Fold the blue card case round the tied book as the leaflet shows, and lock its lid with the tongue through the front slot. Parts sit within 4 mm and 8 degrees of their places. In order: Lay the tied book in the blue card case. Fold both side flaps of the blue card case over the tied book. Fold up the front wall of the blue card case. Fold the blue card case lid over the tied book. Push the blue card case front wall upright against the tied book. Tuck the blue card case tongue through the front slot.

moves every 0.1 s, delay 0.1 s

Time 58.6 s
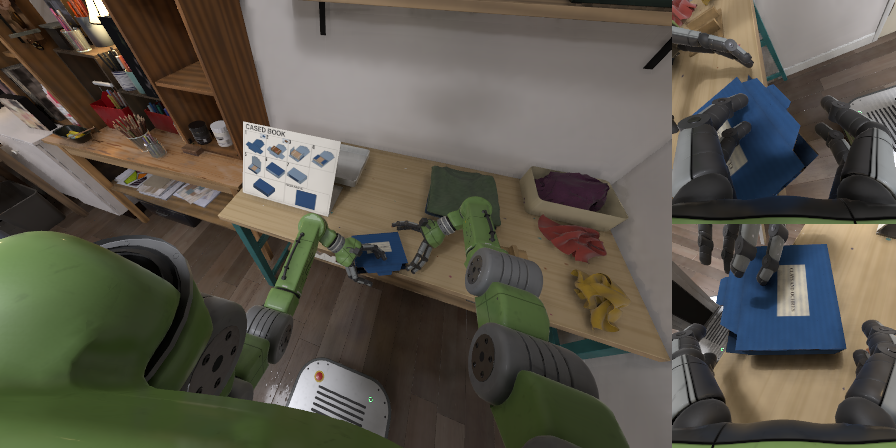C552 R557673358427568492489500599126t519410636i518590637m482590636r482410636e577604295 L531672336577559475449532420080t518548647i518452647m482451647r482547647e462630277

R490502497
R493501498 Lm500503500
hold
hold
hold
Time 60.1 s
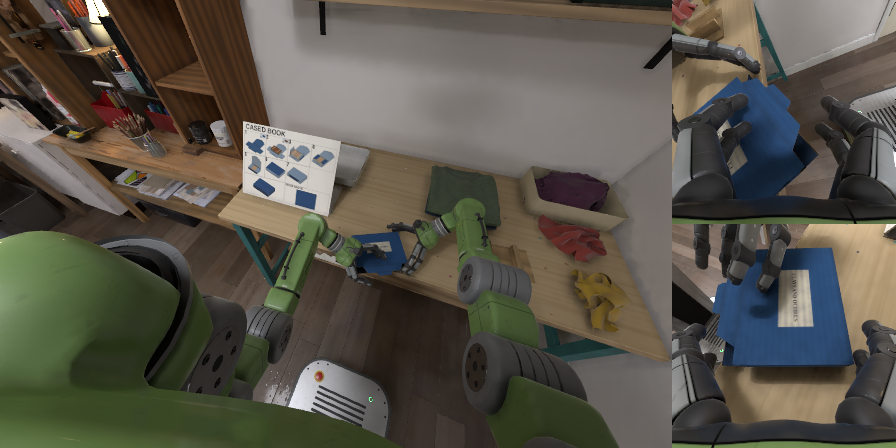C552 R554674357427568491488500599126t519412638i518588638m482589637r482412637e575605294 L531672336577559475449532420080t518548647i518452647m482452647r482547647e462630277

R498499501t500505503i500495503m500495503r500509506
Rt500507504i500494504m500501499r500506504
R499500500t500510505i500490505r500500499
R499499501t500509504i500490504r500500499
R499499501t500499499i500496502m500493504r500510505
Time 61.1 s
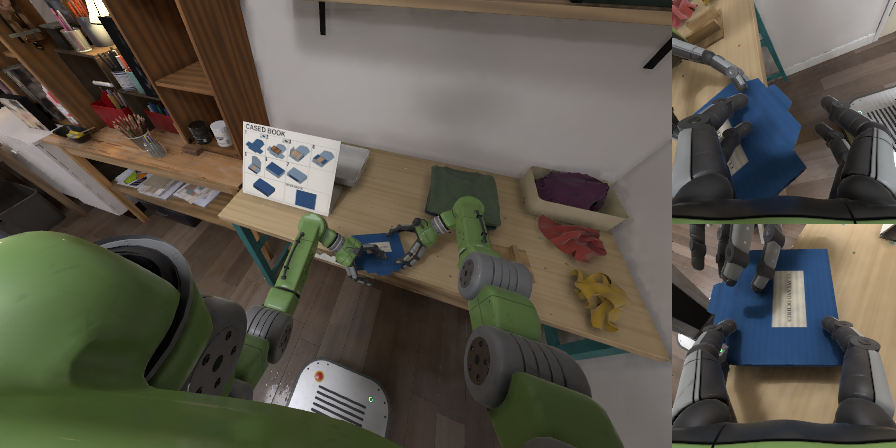C552 R554674359427568491488500599073t519449650i518538651m482573645r482430646e575604296 L531672336577559475449532420080t518548647i518452647m482453647r482547647e462630277

Rt500476496i500544493m500498502r500497500
Ri500557490m500497503r500496501
Ri500559485
Ri500519493m500492504
Ri500494502m500491504r500504502
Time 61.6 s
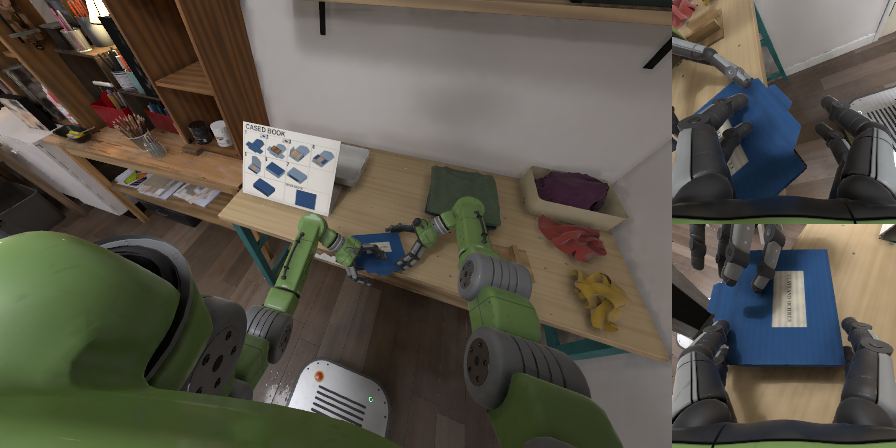C552 R554674359427568491488500599126t519429647i518585641m482577644r482423645e575604296 L531672336577559475449532420080t518548647i518452647m482453646r482547647e462630277

Ri500486506m500490504r500506502
R500500495500501500500i500490504m500489504r500508502 Lm500502500
R501500493500503500500i500495502m500489504r500508503 L499500497
R501500490499506500500m500488505r500508503 L499500495
R501500487499508501500m500487505r500508503 L499500494
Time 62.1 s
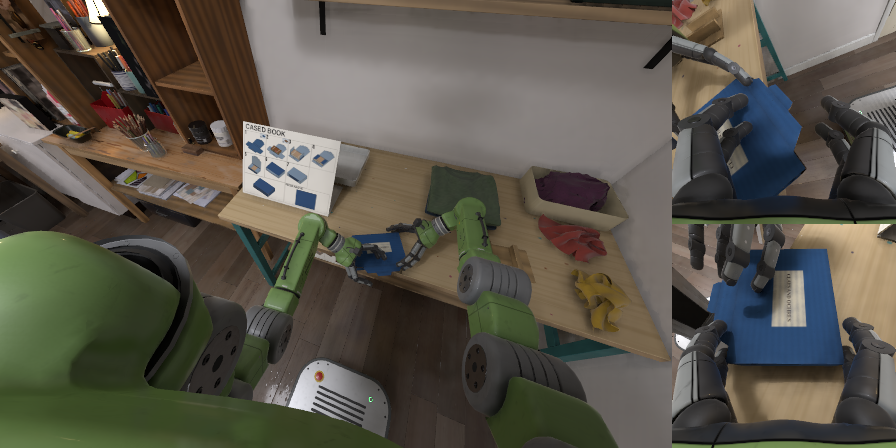C552 R555674358428569494491499600126t519429647i518573646m482575645r482425645e574607291 L531672335577559475449532420080t518548647i518452647m482453646r482547647e462630276

R502500483500510502500r500509503e496523470 L499500493
R503500481500512502500m500487504r500510503 L499501493e499503497
R503501481500513503500m500486504 L499501493m500500501
R502501481500513504500r500510503 L499501493
R502501482500513504500m500485504 L499501493499500500500
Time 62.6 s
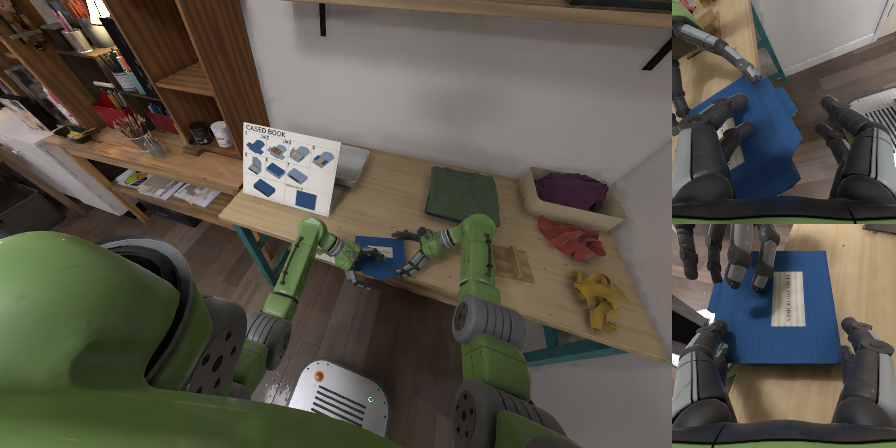C552 R556674351426567509512499599126t519429647i518572646m482574646r482426645e571619273 L530673333577559475449533420080t518548647i518452647m482453647r482547647e462632274

R501501483500512504500m500485505r500510504 L499501494m500499500
R501501485500510504500m500484505r500511504 L499501495
R501501487500508504500 L499501496
R501501490500506503500r500512504 L500501497m500499500
R500501493500504502500m500483505 L500500498
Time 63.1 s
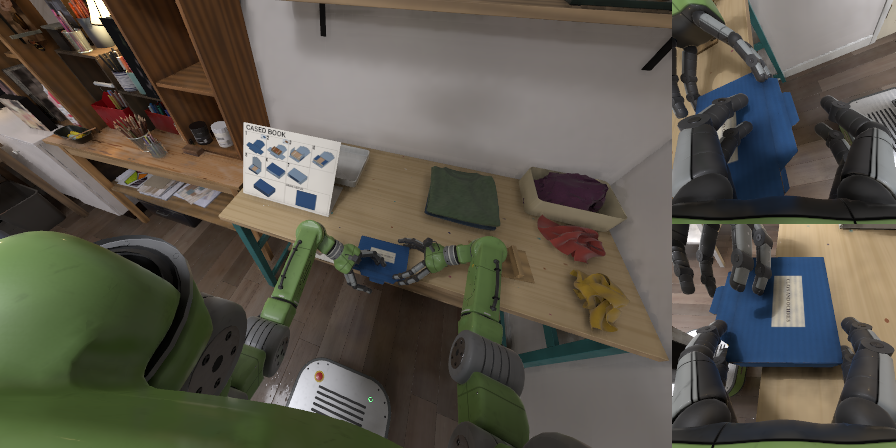C552 R557674344425562524530499595126t519429647i518572646m482574646r482426646e568625261 L530673330577558475449533420080t518548647i518452647m482452647r482547647e461632272

Rr500513504
Rm500482505 Lm500499500
hold
Rm500481505r500514504
R499501498499500499500
R499501498498500495500m500481506r500514505
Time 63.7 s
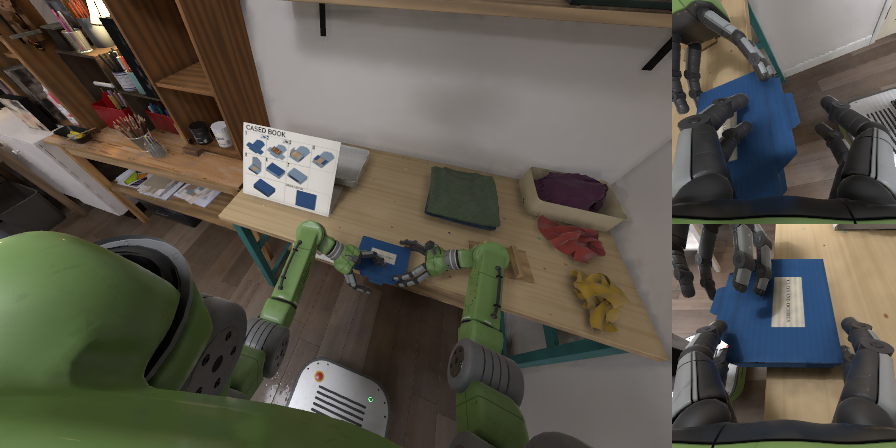C552 R557674344425561526532499595126t519429647i518572646m482573646r482427646e568625260 L530673330577559474449532420080t518548647i518452647m482452646r482547647e461632272

R498501498496500491500m500480506r500514505
R497501498495500490500r500515505
R497501499496500491500 L500499499
R498501499497500494500m500479506r500516505 L500496499
Rm500478506 L499493502
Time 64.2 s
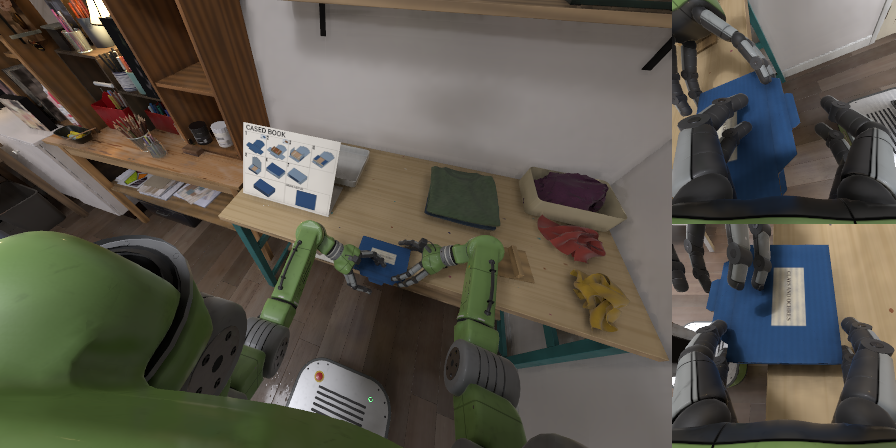C552 R556675344436573522532499595126t519429647i518572646m482574646r482426646e565624259 L530673330577559474449532420080t518548647i518452647m482452647r482547647e461632272

L496492512500502500500
Rr500517505 L494493518
Rm500477506 L496495513
Rr500518505 L498498504
Rm500477506
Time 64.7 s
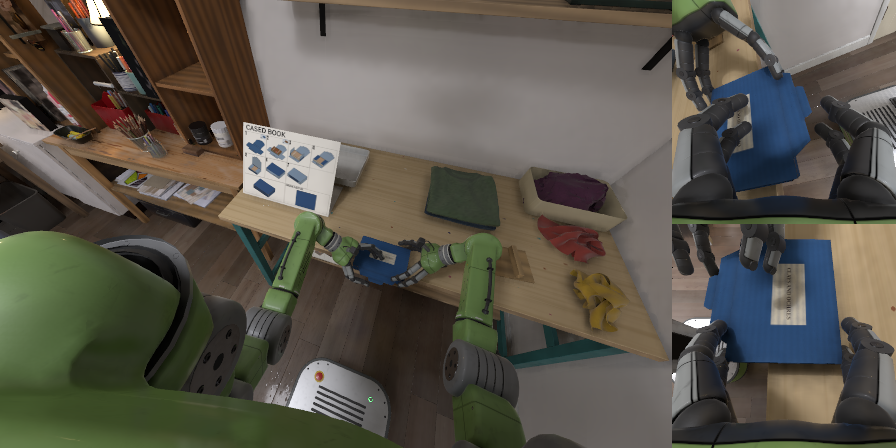C552 R556675343436574522532499595126t519429647i518572646m482573646r482426646e565624259 L528670335576559473448532421080t518548647i518452647m482452647r482547647e462630277

hold
Rm500476506r500518505 L501500502
Rr500519505 L503501512500501500500
L505501517502502502500
Rm500475506 L505500510506501507500
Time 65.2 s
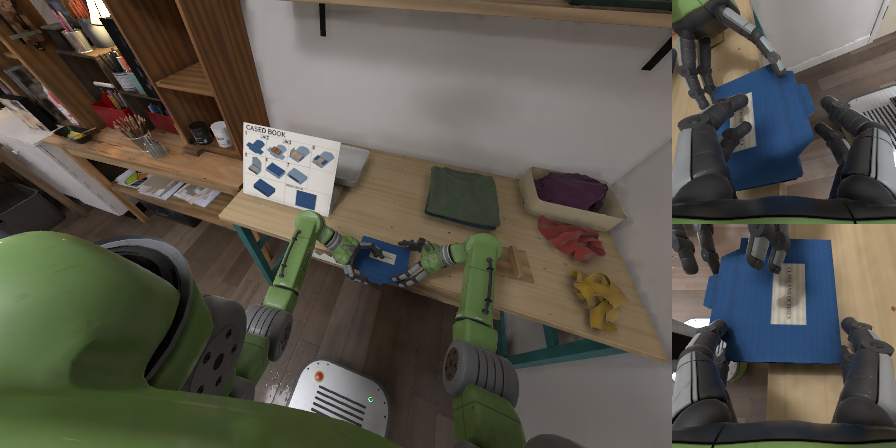C552 R556675343436574522532499595126t519429647i518572646m482573646r482428646e565624259 L529670339576559472447532422080t518548647i518452647m482452647r482547647e463629282

L505499499511499511500
Rt499500500r500519505 L504498494513498513500
L504498494514499515500
L506501494515501519500
Rm500476505r500518505 L508502494516500521500
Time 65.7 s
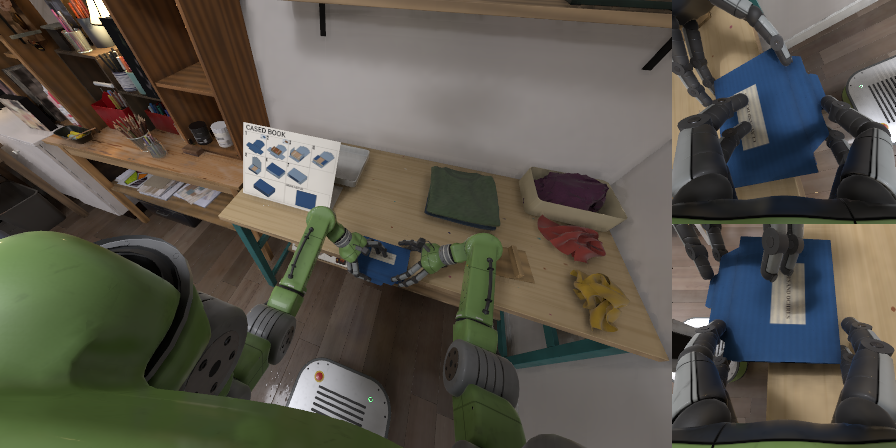C552 R556675343436574521531499595126t519427646i518572646m482571647r482429646e565624260 L531671339560579487439534429080t519548646i518452647m482452647r482549647e465629276

Rt498502501 L505500495518494514500
L502497495521489506500
L501496494523488503500t500499501r500496500
Rt498503501m500478505r500517505 L501495494523488502500r500495500
Rt498503501m500478505 L499495496523489499500
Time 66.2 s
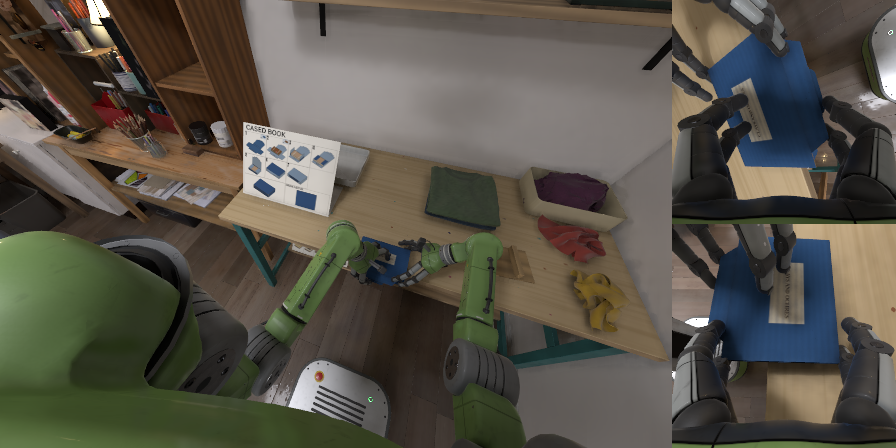C552 R556675343436574521531500595126t519427646i518572646m482570647r482429647e565624260 L532671338543587523441547434082t519550647i518452647m482452647r482551647e458633262

Rt498503501m500478505 L498495496523490496500t500497500r500495500
Rt498504501 L498495496523490494500i500503500m500503500r500496500
Rm500479505 L498496496523489493500t500494500i500509500m500509500r500492500
Rr500516504 L497496496524487492500t500493500i500511500m500511500r500490500
L497495496522486489500t500495500i500506500m500506500r500494500
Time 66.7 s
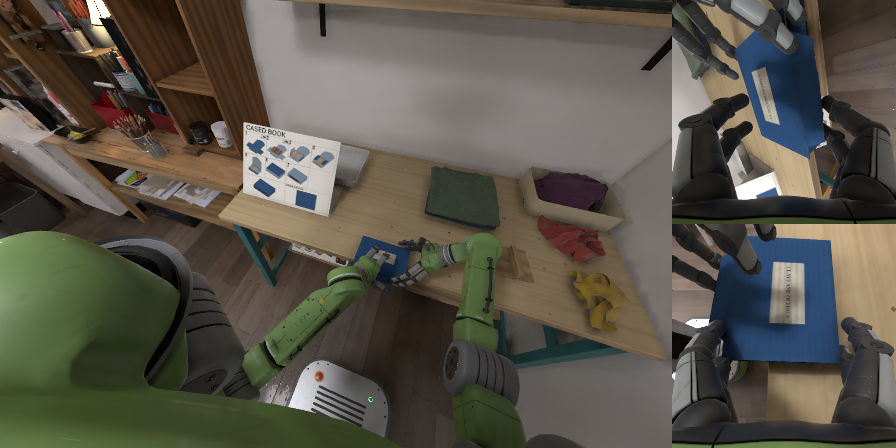C552 R556675344436574521531500595126t519428646i518572646m482571647r482430647e565624260 L531668337540566564457575449074t519547647i518457647m482457647r482547646e443635251

Rr500515504 L496494498514487485500t500495500i500503500m500503500r500495500
Rt498504502m500479505 L494494501505490483500
L494496503499496485500i500499500r500497500
Rt497505502r500514504 L495496503497501489500t500496500m500499500r500499500
L497497501498501494500m500498500
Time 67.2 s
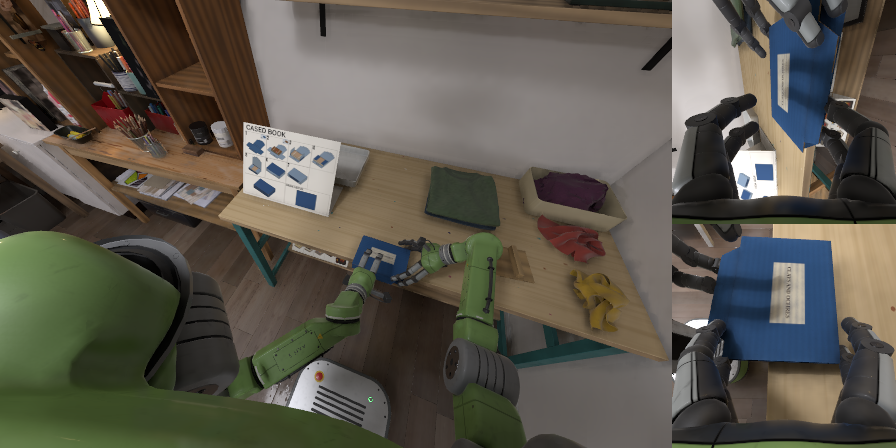C552 R556674344436574521532500595126t519428647i518572646m482571647r482430647e565624260 L528666337542547578485588455070t519547647i518461647m482461647r482542646e436636247

Li500498500
Rm500480505 L501501497501498504500t500495500m500498500r500501500
Rt496505501r500513503 L502503494502496507500
L502504493503495509500
L500504492502495507500t500498500i500496500m500496500r500502500
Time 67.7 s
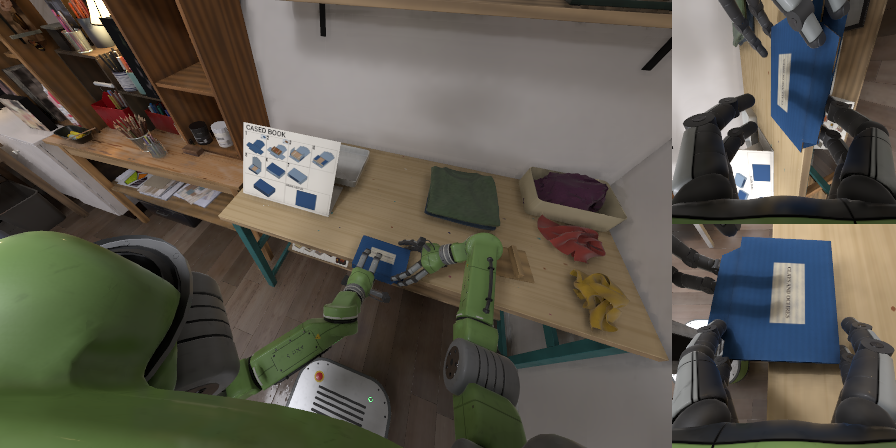C552 R556675344436574521532500595126t519428647i518572646m482571647r482430647e565624260 L529667336538547580483588456071t518546647i518459647m482459647r482543646e437637250

Rt497505501r500512503 L496499488499495502500t500502500i500493500m500493500r500505500
L493497485496496497500t500503500
L495498490
Li500498500
Rm500480505r500511503
